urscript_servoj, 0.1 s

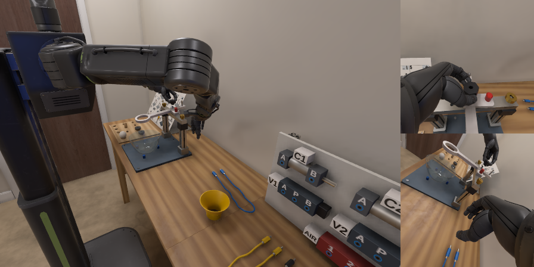R joints 98 53 -125 105 116 -30 -44, 475 -166 214, 0 0 -100, 27 96 0, 38, tips 12 14 105, 18 65 106, 4 64 106, -11 66 103, -23 67 92. L joints 46 62 -63 121 34 -44 97, 518 150 273, 17 -64 -75, -97 -24 -1, 29, tips 12 -19 104, 20 -61 105, 5 -60 105, -9 -36 47, -18 -35 43. Torso joints 848. Base. Camera 59 -813 590, 50 75 -44, 83 -55 2
servoj([1.7119, 0.9299, -2.1767, 1.8308, 2.0196, -0.5196, -0.7702]) # right
rq_move(135) # right
set_thumb([0.012, 0.014, 0.105]) # right
set_index([0.018, 0.065, 0.106]) # right
set_middle([0.004, 0.064, 0.106]) # right
set_ring([-0.011, 0.066, 0.103]) # right
set_little([-0.023, 0.067, 0.092]) # right
servoj([0.7996, 1.0862, -1.0935, 2.1199, 0.5943, -0.7610, 1.6951]) # left
rq_move(163) # left
set_thumb([0.012, -0.019, 0.104]) # left
set_index([0.020, -0.061, 0.105]) # left
set_middle([0.005, -0.060, 0.105]) # left
set_ring([-0.009, -0.036, 0.047]) # left
set_little([-0.018, -0.035, 0.043]) # left
set_torso([0.848])
set_base([0.000, 0.000, 0.0000])

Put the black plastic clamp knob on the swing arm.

rq_move(133) # right
set_thumb([0.012, 0.013, 0.105]) # right
servoj([0.7611, 1.0905, -1.0859, 2.1238, 0.5199, -0.7330, 1.7217]) # left
rq_move(209) # left
set_thumb([0.013, -0.029, 0.102]) # left
set_index([0.020, -0.057, 0.104]) # left
set_middle([0.005, -0.055, 0.103]) # left
